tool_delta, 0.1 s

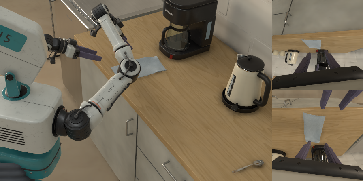R -13 1085 1643, 44 83 35, -40 -16 90, 60. L -158 1146 1623, 84 46 28, -40 18 90, 60. Camera 2126, 2 64 77, 100 -3 0

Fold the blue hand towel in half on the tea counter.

R501500499500501500500 L500499499500500500500
